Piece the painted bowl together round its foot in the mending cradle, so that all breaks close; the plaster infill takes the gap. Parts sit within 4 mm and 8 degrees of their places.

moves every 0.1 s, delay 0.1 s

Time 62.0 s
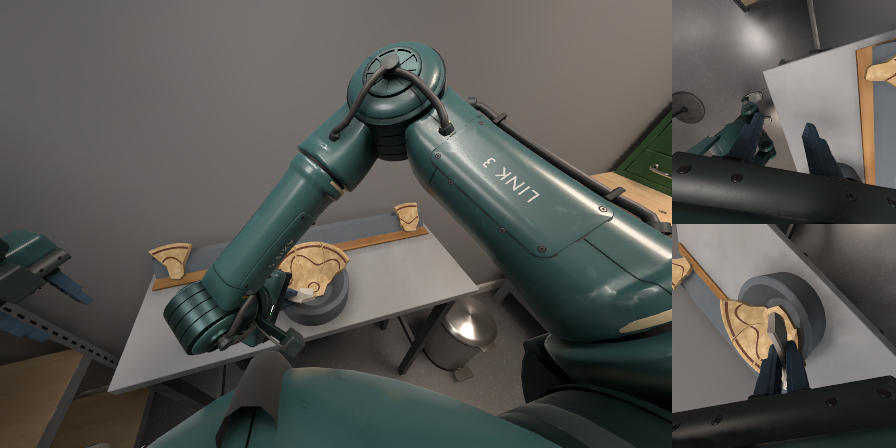C542 R479603310525579555468561427007e516515312 L399582289500600500526500597046e369517220 E485542

hold
R500504501501500501500
R501509502501499502500
R501513501501499502500e501512505
R501515501501499502500e503519508
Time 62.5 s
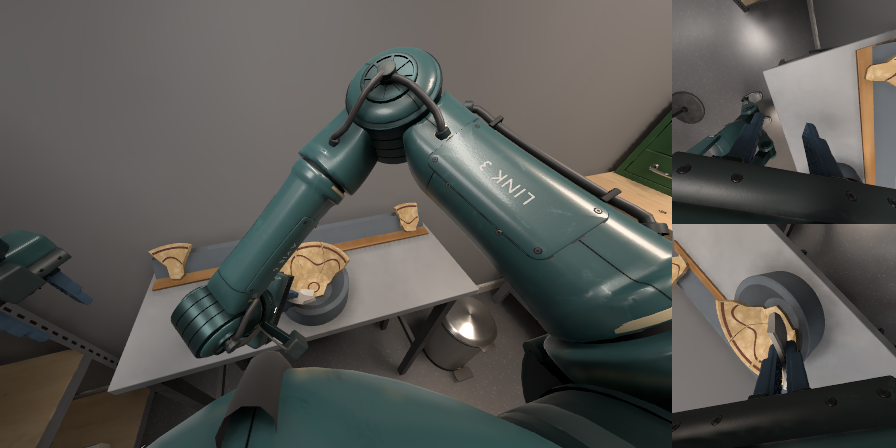C542 R479606311523579556468561428007e515516313 L399583289500600500526500597046e369517220 E485542

R500516501e502520507
R500516501e500521505
R500513501e502517505
R499510502e501514503
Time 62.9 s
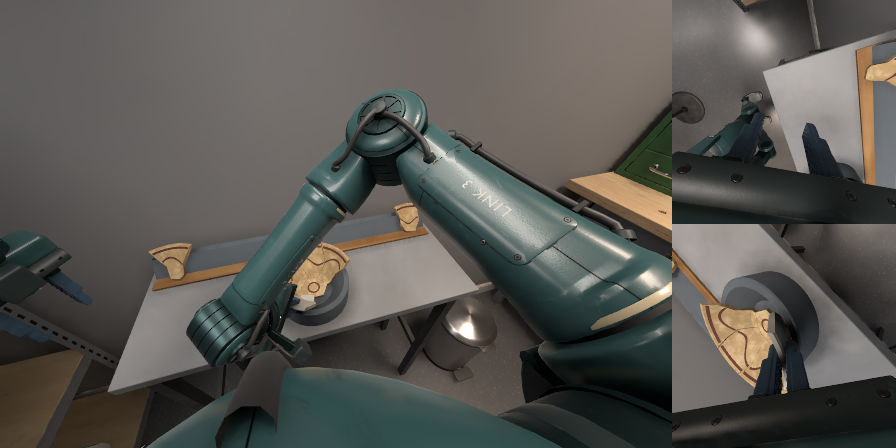C542 R479613311522579557468561428007e516525315 L399583289500600500526500597046e369517220 E485542

R499507503e501510502
R499505502
R499503501
hold
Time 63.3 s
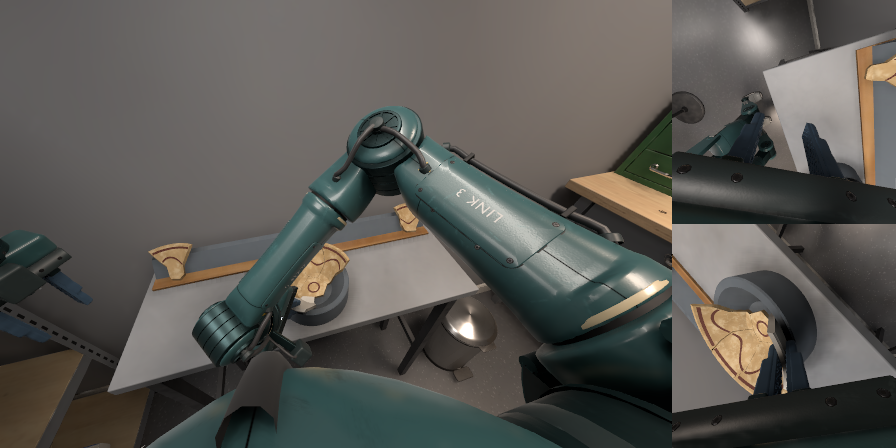C542 R479616312522579557467561428007e517530316 L399583289500600500526500597046e369517220 E485542

hold
hold
hold
R500500500500500500525
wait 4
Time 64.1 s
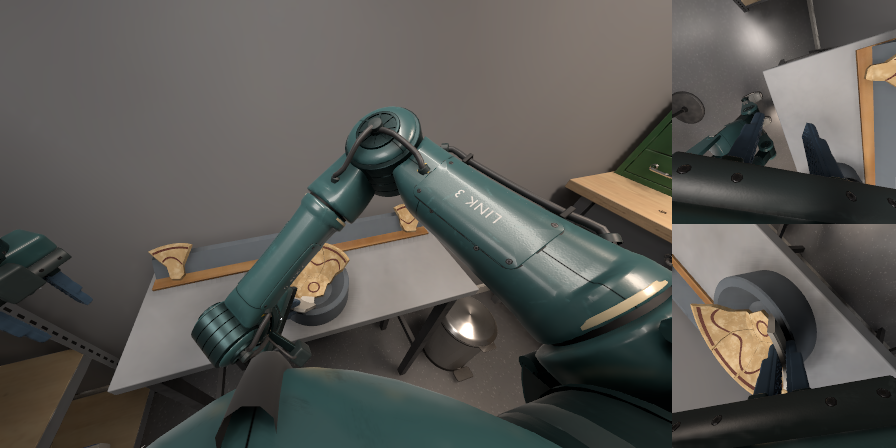C542 R479616312522579557468562428007e516530316 L399583289500600500526500597046e369517220 E485542

hold
hold
hold
R499496499
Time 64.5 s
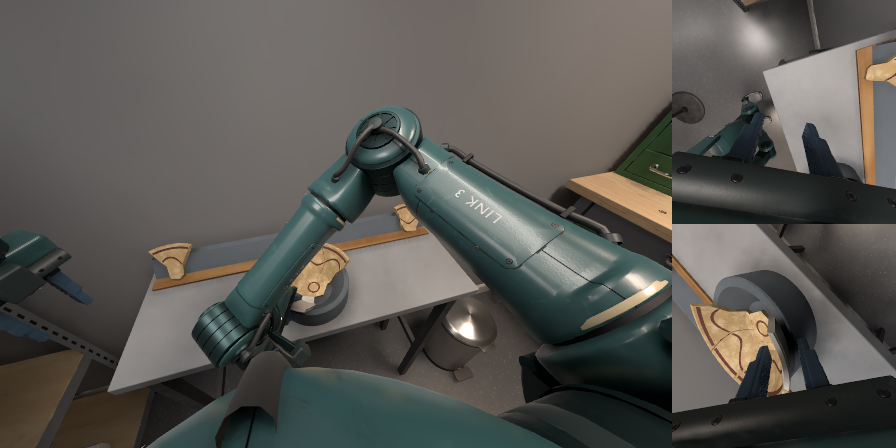C542 R479616312522579557468561428032e516530316 L399583289500600500526500597046e369517220 E485542

R499489497
R498482494500502502500
R498476493500505505500
R500471493500508507515
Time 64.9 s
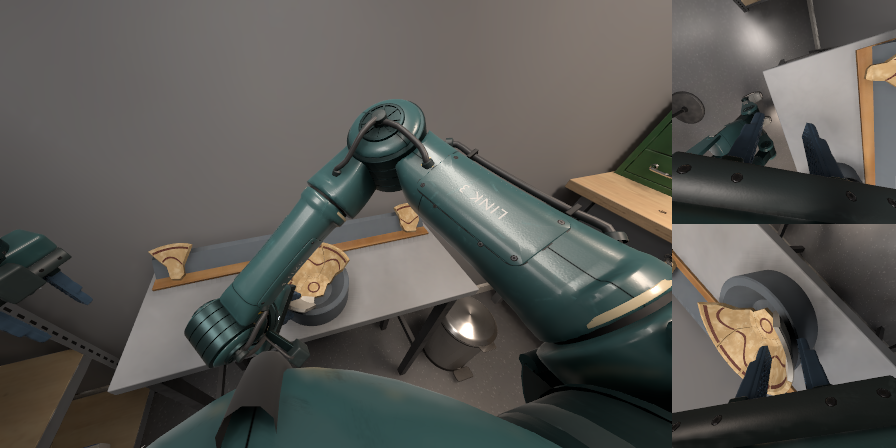C542 R478611311522579557466561428032e517527316 L399583289500600500526500597046e369517220 E485542

R504468496500511509500
R509467500500514511500
R514468505501515512500
R519472510501515512500
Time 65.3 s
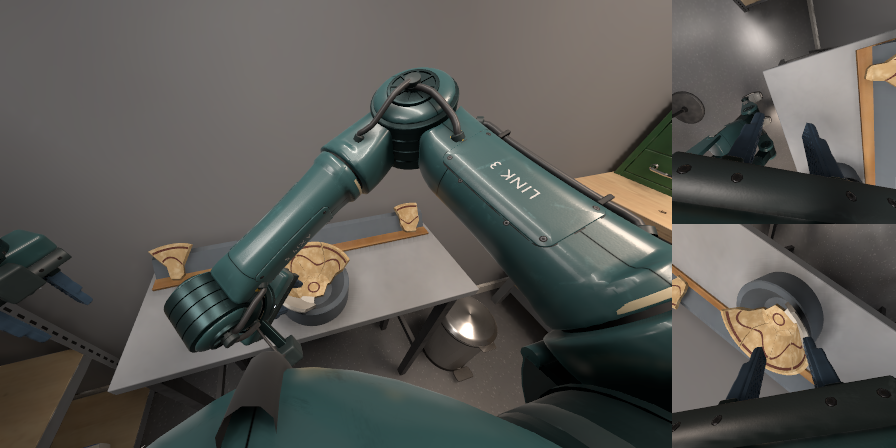C542 R480598309520582554447555435047e524519318 L399583289500600500526500597046e369517220 E485542

R522477514500515511500
R525481517499515511500
R526484519500514511500
R527487521500515510500
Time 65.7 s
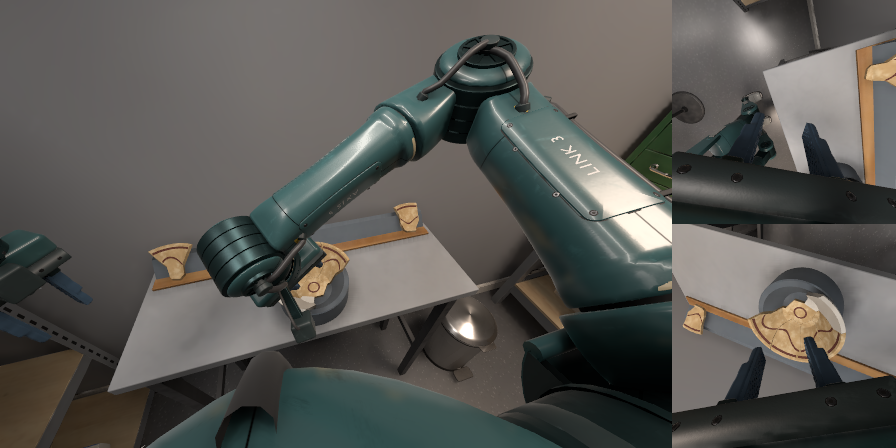C542 R489587314516585550425544450047e541514321 L399583289500600500526500597046e369517220 E485542

R528489522500515510500
R528492523499515510500
R528494523499515510500
R527496524499516510500
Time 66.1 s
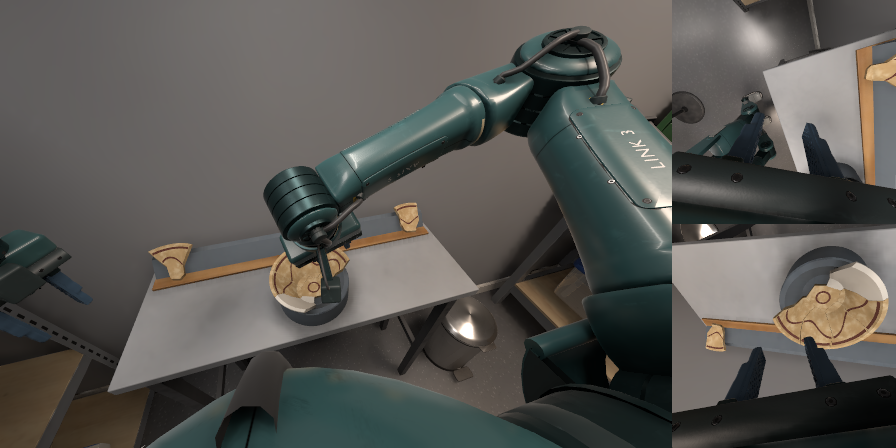C542 R501582324513588546410530468047e561513322 L399583289500600500526500597046e369517220 E485542

R527497524499516509500
R527498524499516509500
R527499524499516509500
R527500525499516509500
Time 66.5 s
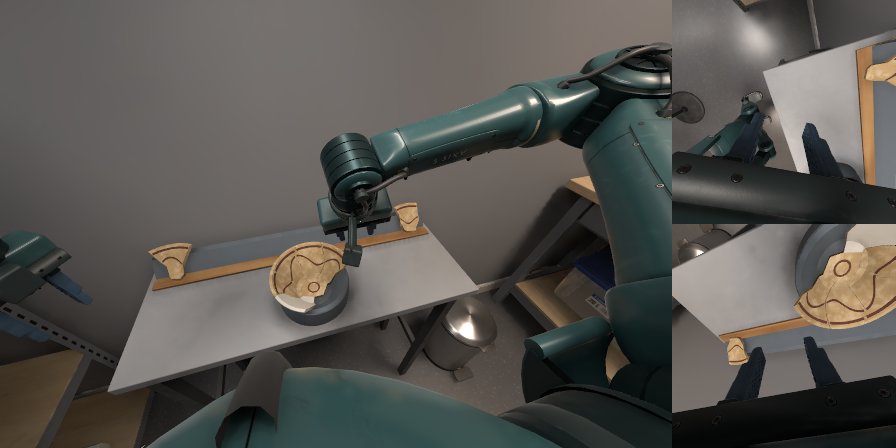C542 R513581334511590542402516491047e580516319 L399583289500600500526500597046e369517220 E485542

R527502525499516509500
R527503525499516508500
R526503525498516508500e524508488
R526504525498516508500e521506488
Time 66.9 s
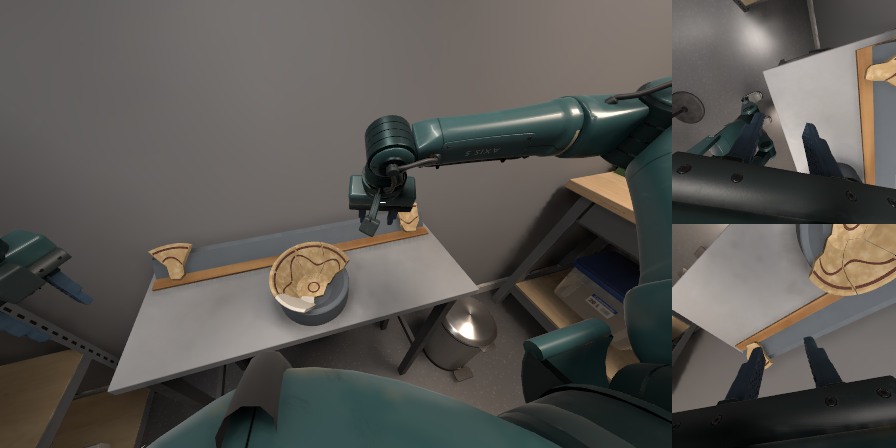C542 R524581345508592537401502515047e593521314 L399583289500600500526500597046e369517220 E485542

R525505526498516509500
R524506526498516508500
R525507526498517508500
R524507526498517508500
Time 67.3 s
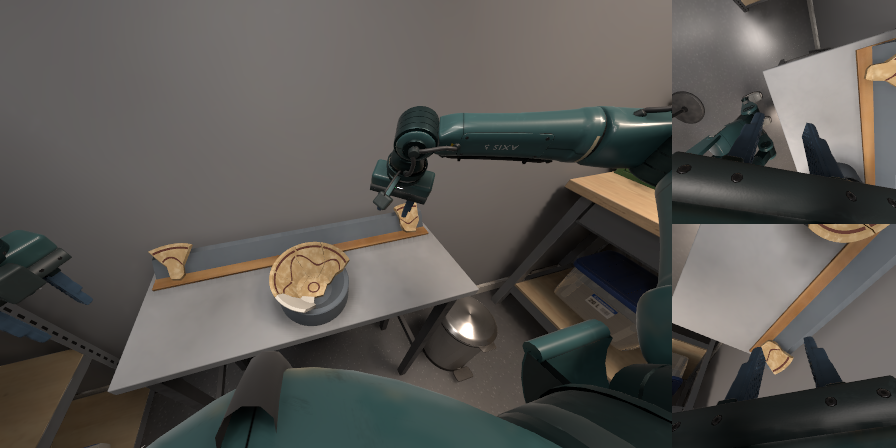C542 R535584356505594532408491539047e601525309 L399583289500600500526500597046e369517220 E485542

R523508526498516507500
R522510526498516507500
R522512527497517507500
R521513527497517507500
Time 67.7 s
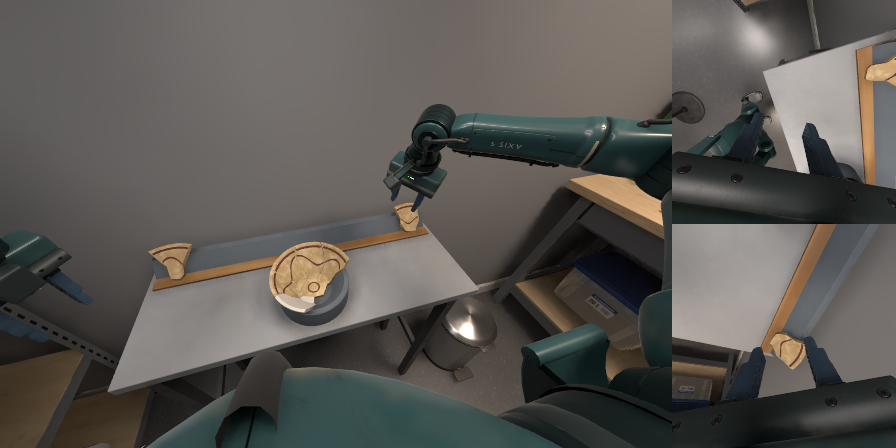C542 R546587367501596528423483561047e605529307 L399583289500600500526500597046e369517220 E485542

R519514526497516506500
R518515527497517506500
R517517527497517506500
R514519526497517506500e488505509
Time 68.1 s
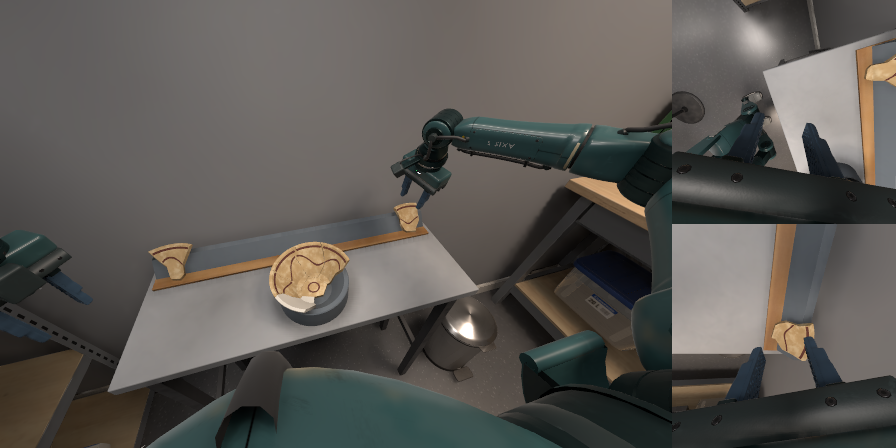C542 R555594379499597523443480580047e603532309 L399583289500600500526500597046e369517220 E485542

R512521526497517506500
R509521525497515505500
R505523522497513504500
R502521518499509502500
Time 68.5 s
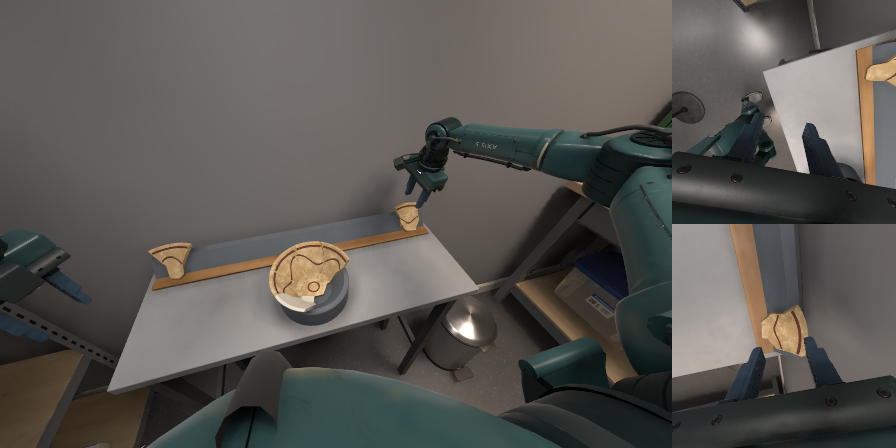C542 R560602390495598518466481592047e596535315 L399582289500600500526500597046e369517220 E485542

R500515512500504501500
R499508507
hold
R500501501
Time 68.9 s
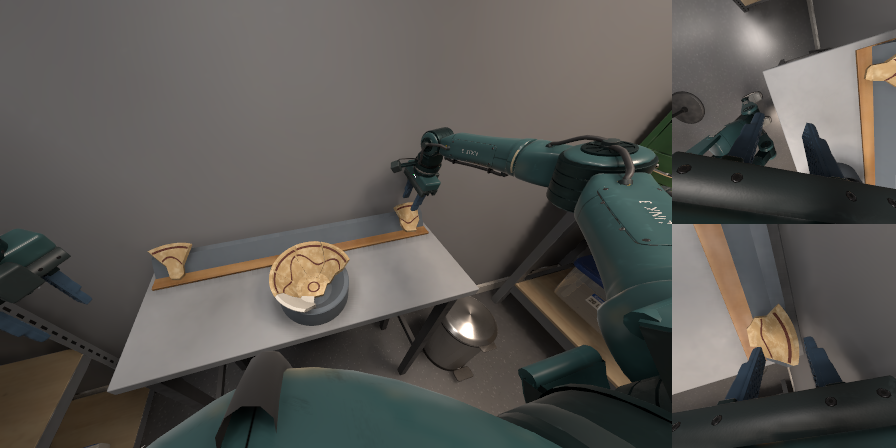C542 R560609396494598517475482595047e589540318 L399582289500600500526500597046e369517220 E485542

R500500500
hold
R500503500
R500509502
R499515503500500499500
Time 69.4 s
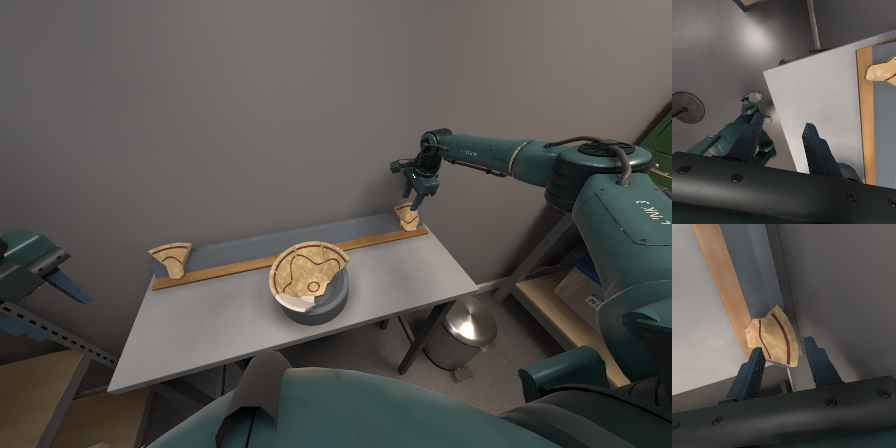C542 R560610397495598518475482595047e589540318 L399582289500600500526500597046e369517220 E485542

R498518503
R499517503
R500514502
R499508501
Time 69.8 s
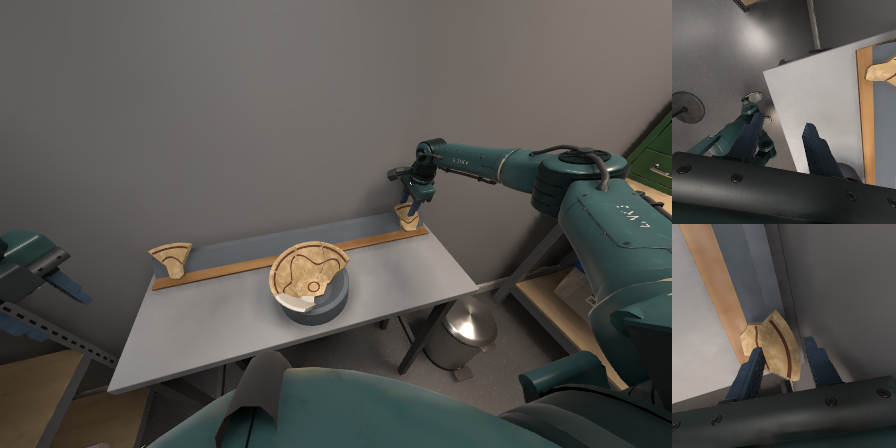C542 R560617398495598517474482595047e586544320 L399582289500600500526500597046e369517220 E485542

R500503501
hold
R500500500
R500500500500500500460
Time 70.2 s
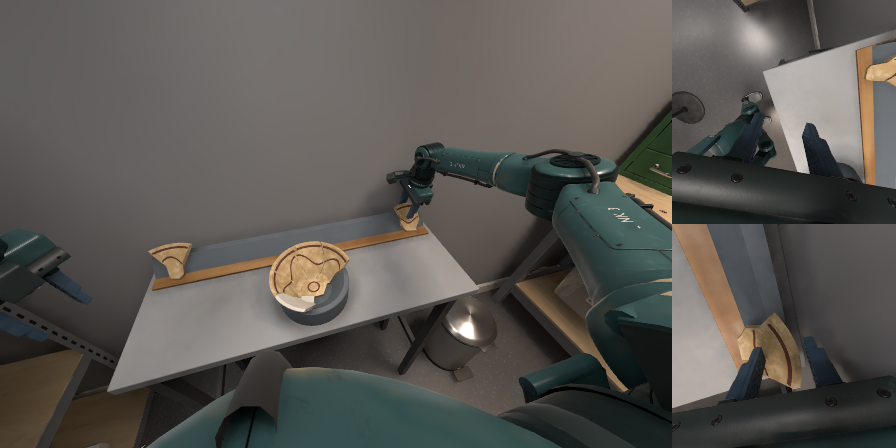C542 R560619398495598518474482595047e585545320 L399582289500600500526500597046e369517220 E485542

R500500500500500500460
R500500500500500500460
R500500502501500500464
hold
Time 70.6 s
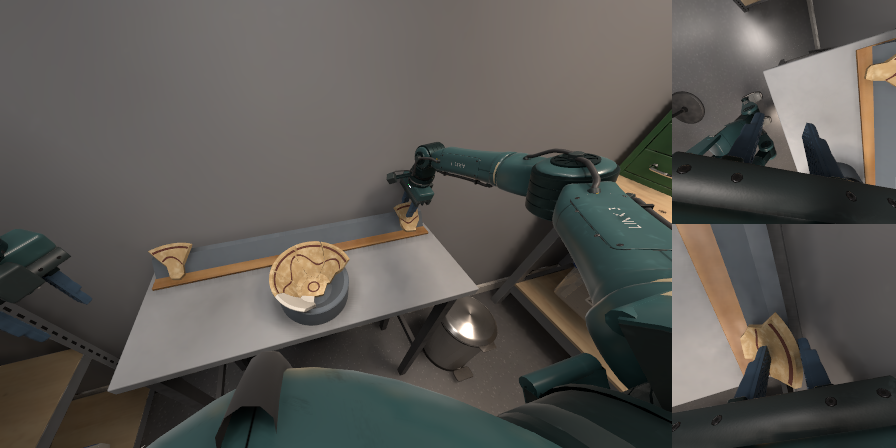C542 R560618398496599517475483595033e585545321 L399582289500600500526500597046e369517221 E485542

hold
hold
hold
R500499500
R501495496
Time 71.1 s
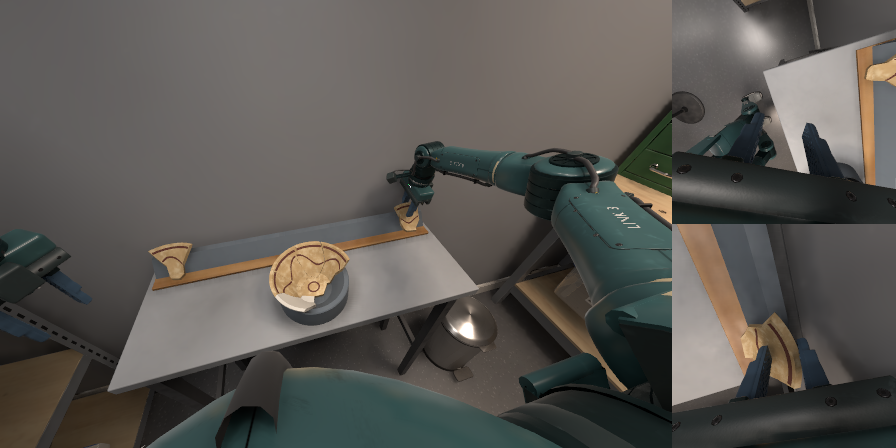C542 R560618398496599516474484595031e585545321 L399582289500600500526500597046e369517221 E485542

R502493494
R503494493
R503494492
R504495491
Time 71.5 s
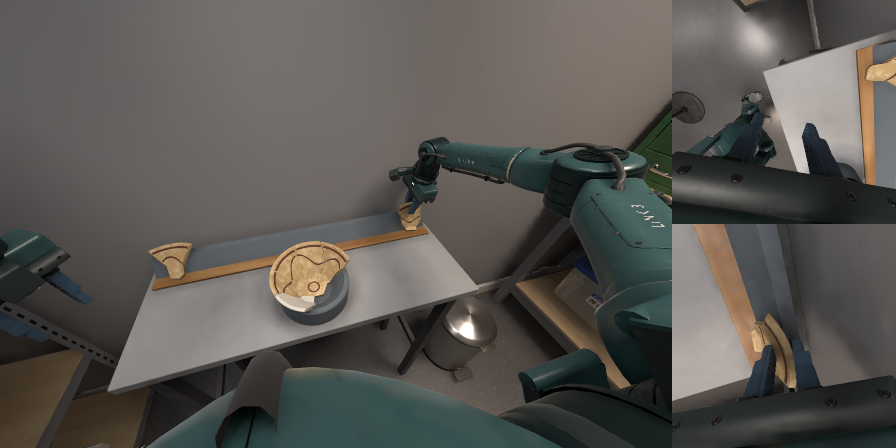C542 R561614394496599517475483595020e590542318 L399582289500600500526500597046e369517221 E485542

R504494490
R504493490
R503488491
R502481491502501501500
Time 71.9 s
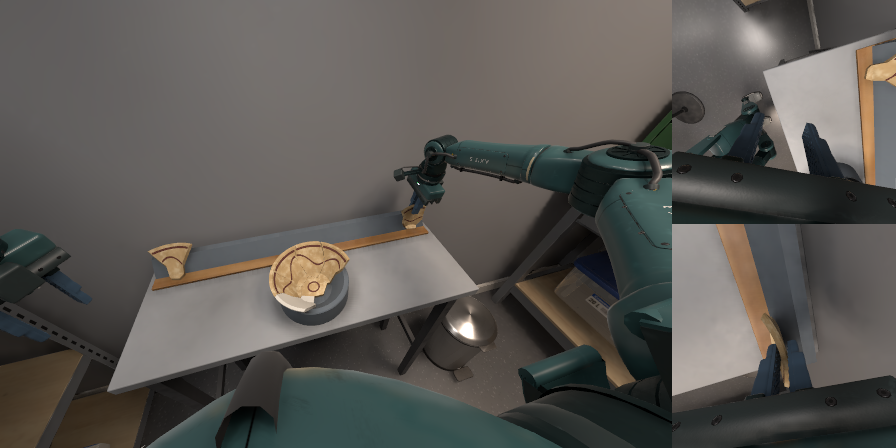C542 R562611389496599516474483595009e596539315 L399582289500600500526500597046e369517221 E485542

R501479490501505503500
R501478489499509505500
R498477487498513507500
R494476485498516508500
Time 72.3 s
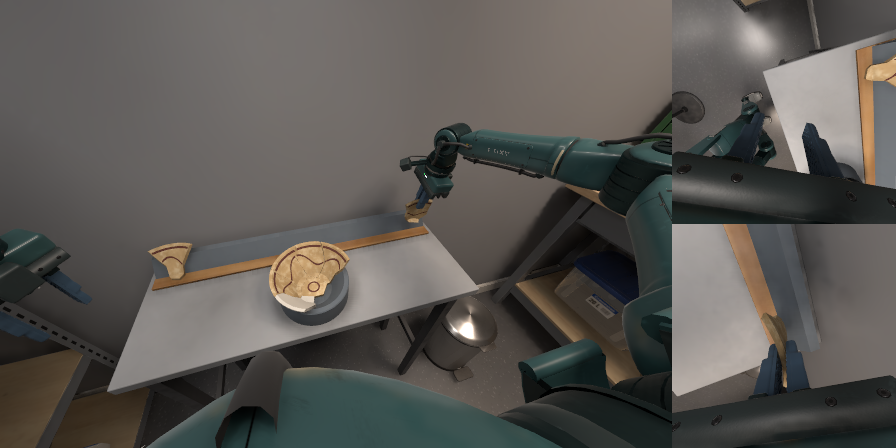C542 R563601384492598517485482597007e601536311 L399582289500600500526500597046e369517220 E485542

R492478482497517508500
R489480481497516509500e511492490
R486482480496516509500
R485485479496517509500
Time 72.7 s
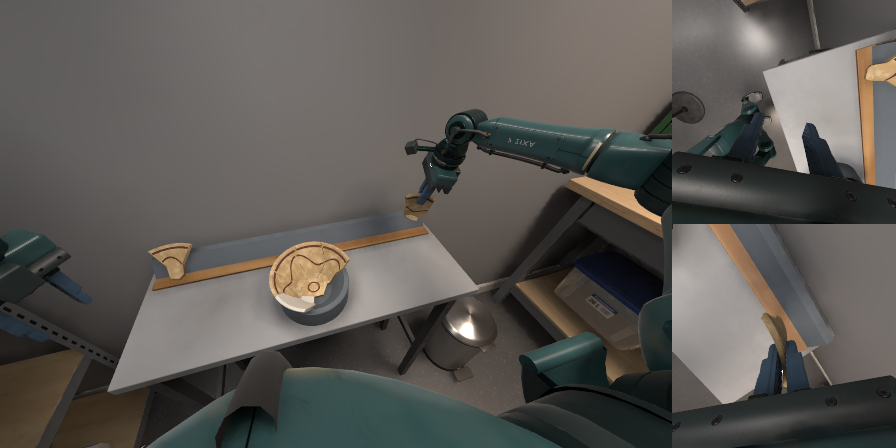C542 R559592377484597517512485598007e607533306 L399582289500600500526500597046e369517220 E485542

R483488478496517508500
R482489479495516508500
R481490479494516508500
R480492478494517509500
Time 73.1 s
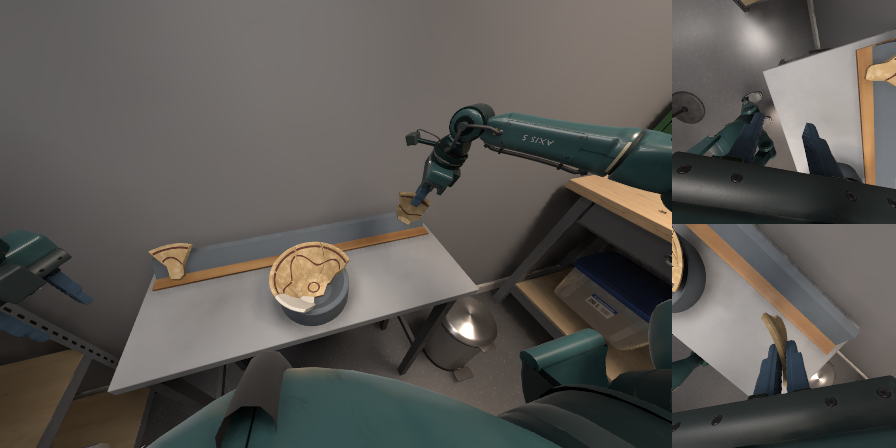C542 R551587367476596515537495593007e611532302 L399583289500600500526500597046e369517220 E485542

R480495478494516508500
R479496478494516508500
R479497479494516508500
R478498478493516508500
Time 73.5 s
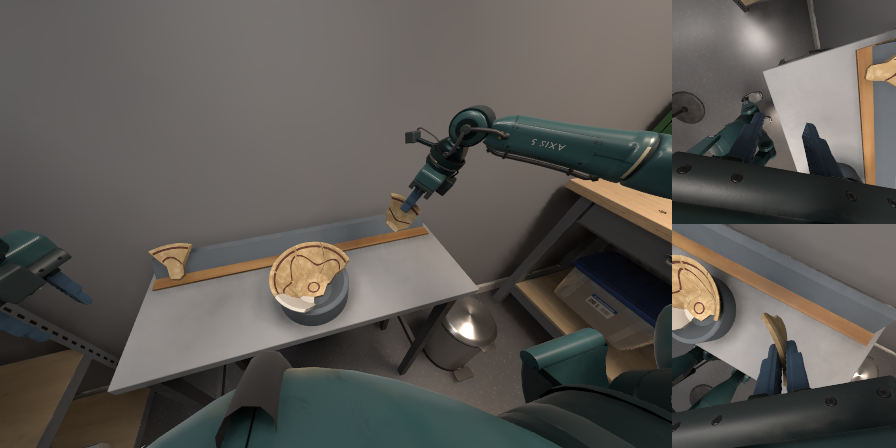C542 R542585358468594514559508580007e613533299 L399583289500600500526500597046e369517220 E485542

R478500478492516508500
R478501479492516508500e503498497
R479502479492516508500
R478503479492515508500
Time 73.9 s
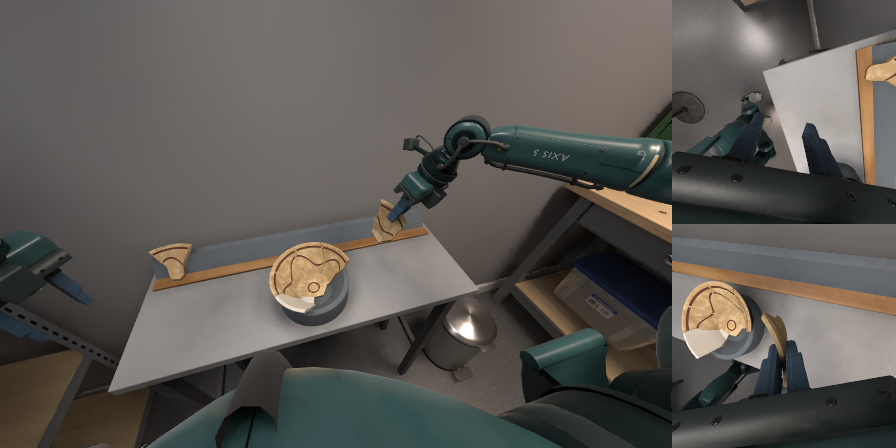C542 R532586348460591512574524562007e614533298 L399583289500600500526500597046e369518220 E485542

R478505480491515508500
R478505481491515507500
R478507480491515507500
R479509480491515508500
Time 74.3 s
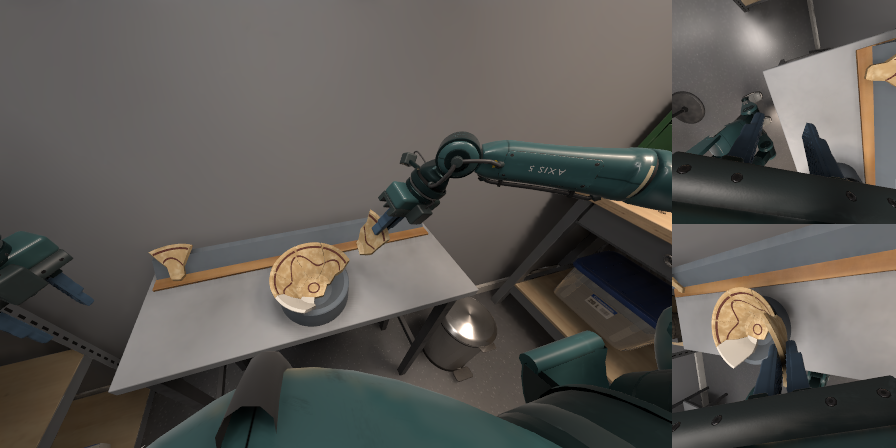C542 R523588339453588510583540539007e614534298 L399583289500600500526500597046e369517221 E485542

R480510481490514508500
R480512482489514507500
R480515484489514507500
R482518485490514507500e494505506
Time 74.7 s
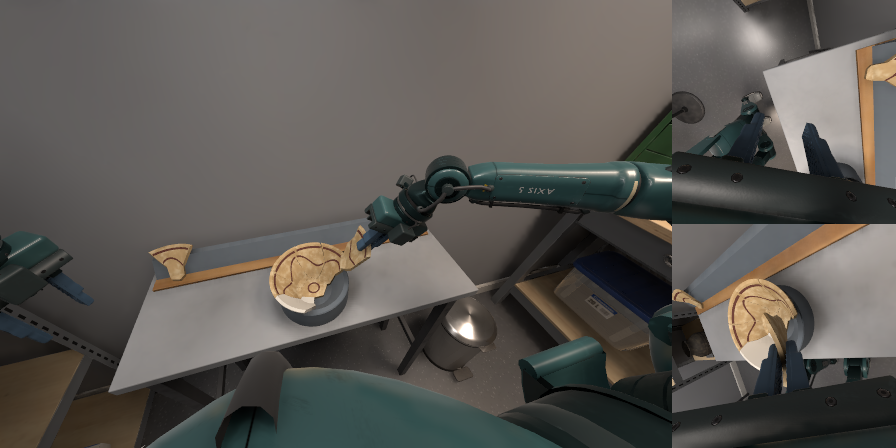C542 R514593331445583508583553514007e613536300 L399583289500600500526500597046e369518221 E485542

R486519488491513506500e496504505
R490518491492510505500e495506505
R494517494494506503500
R498514497497503502500
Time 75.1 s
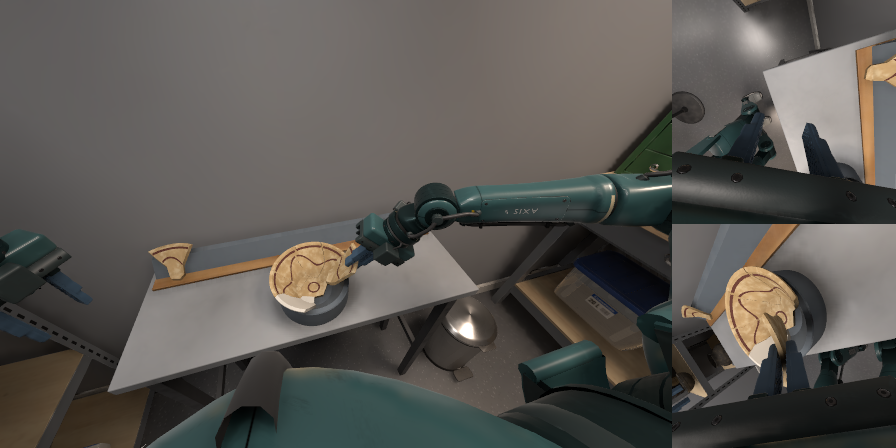C542 R508600326440580507579560492007e611538302 L399583289500600500526500597046e369517220 E485542

R500507499
R500502500
hold
hold
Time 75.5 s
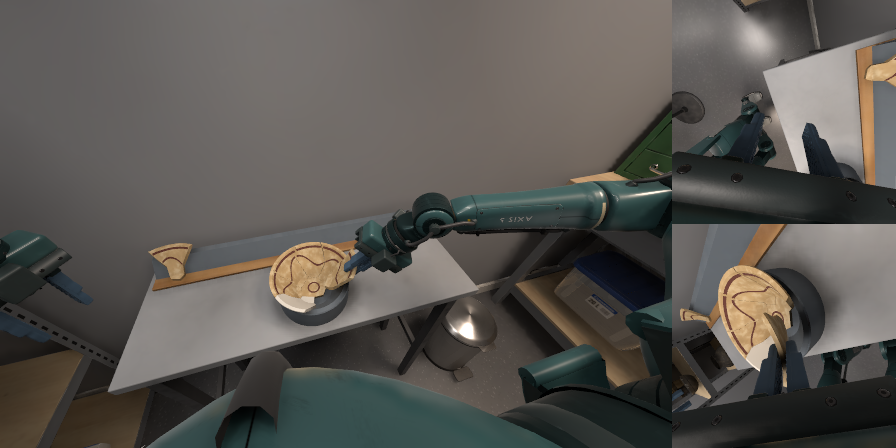C542 R508603326439579507578561490007e610540303 L399583289500600500526500597046e369517220 E485542

R500504500501500500500
R499508501502500499500
R499513501
R499515500501500500500
R500516500501501500500
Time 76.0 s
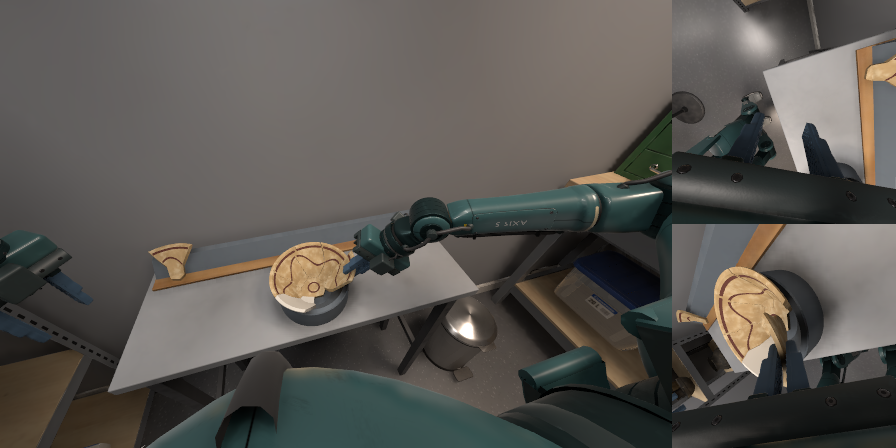C542 R507607326440580508579561491007e609541304 L399583289500600500526500597046e369517220 E485542

R500515500
R499512501
R499509502
R499507502
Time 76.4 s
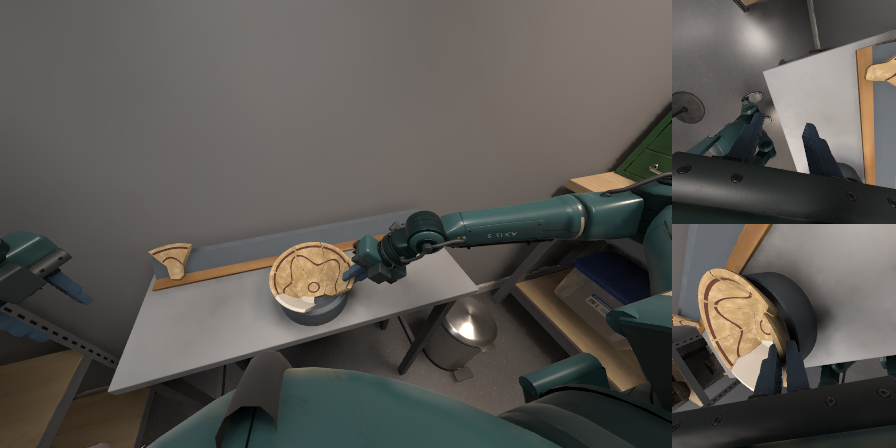C542 R507613326440580510579561491007e608544305 L399583289500600500526500597046e369517220 E485542

R499505502
R499503502
hold
hold
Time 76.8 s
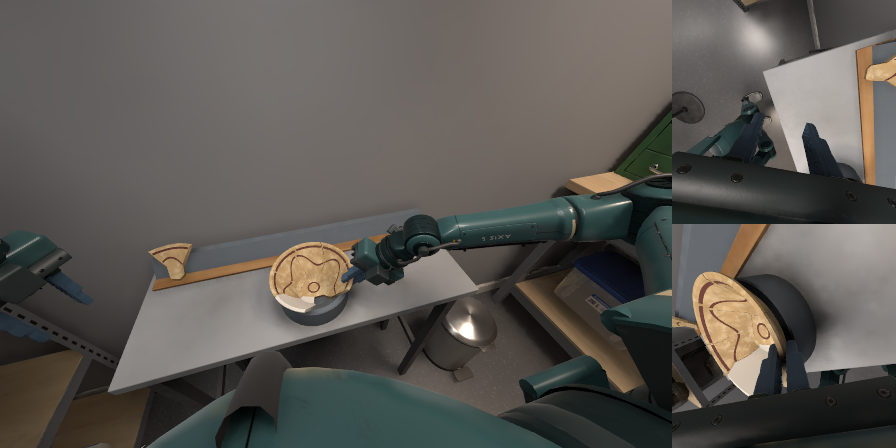C542 R507615327440579509579561491007e607545306 L399583289500600500526500597046e369517220 E485542

R500501500500500500525
hold
R500500500
hold
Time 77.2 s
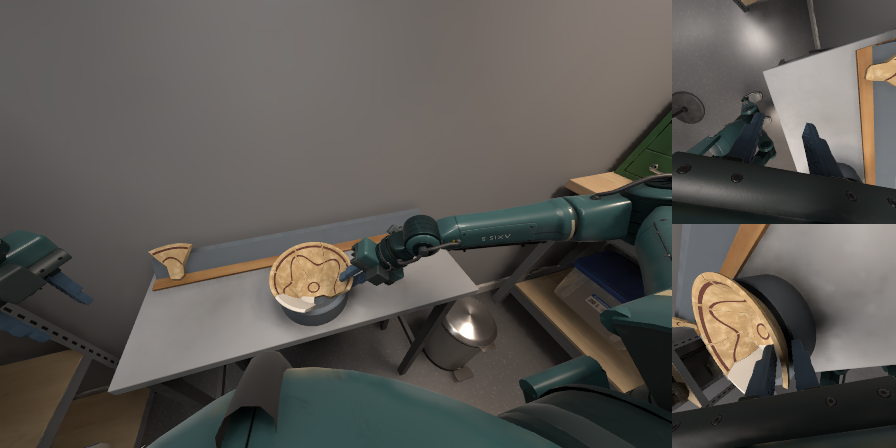C542 R507616327440579509579561491024e607545306 L399583289500600500526500597046e369517220 E485542

hold
hold
R502496500
R504488499e505492496
R508478499500500497500e506486495
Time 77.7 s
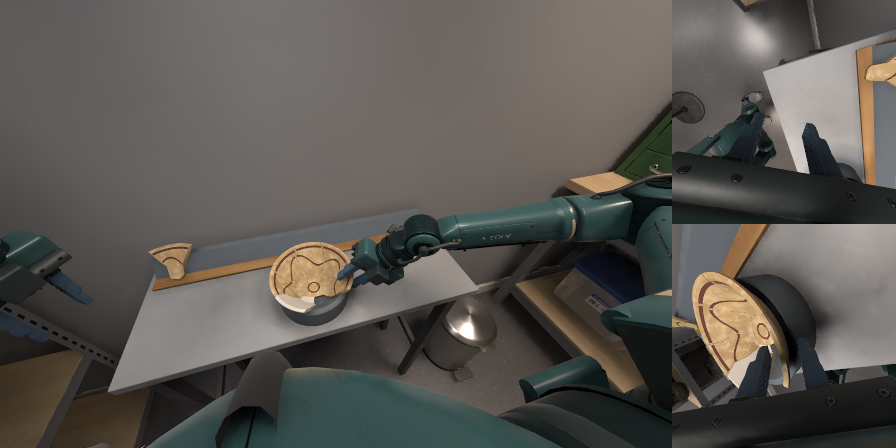C542 R507615327440579509579561491032e608545305 L399583289500600500526500597046e369517220 E485542

R513470499499500492500
R523467500498499488515
R537469502498499484500
R548475504498499481500
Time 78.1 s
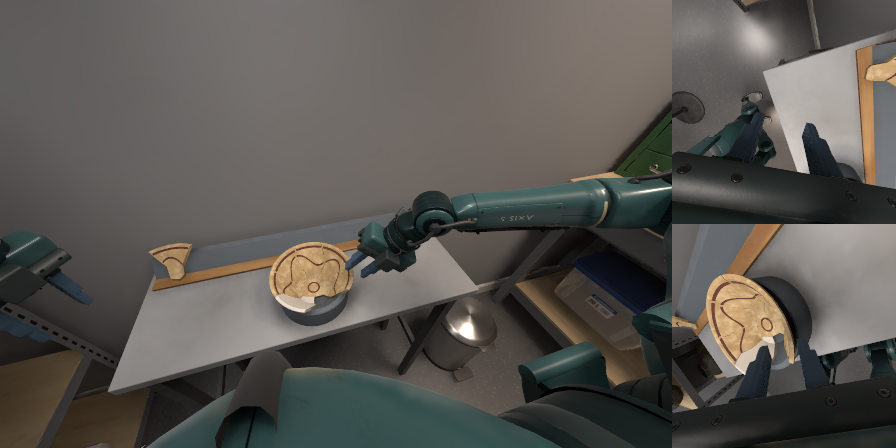C542 R513603327448585508585552491032e611538302 L399583289500600500526500597046e369517220 E485542

R554481506497499480500
R557482507496499480500
R557479508497499480500
R552478506497499481500e506491490
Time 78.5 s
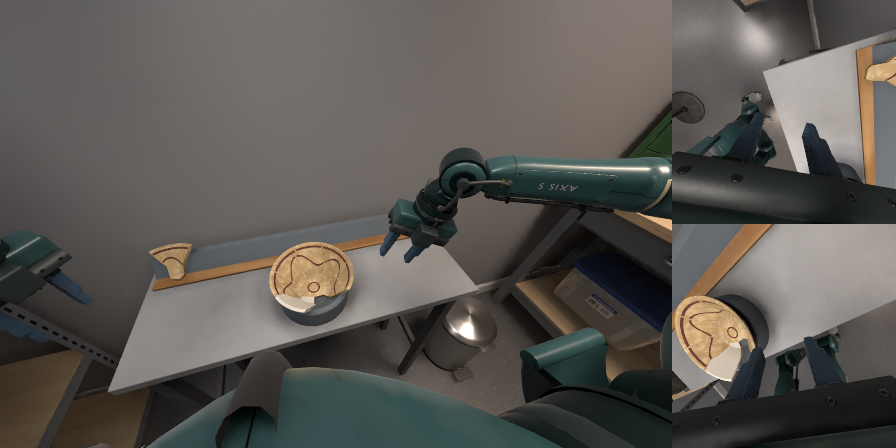C542 R535594329474596504596526491047e617534295 L399583289500600500526500597046e369517220 E485542

R546478505497500483500
R536482504498500487500
R524488502499500493500
R513493502499500497500
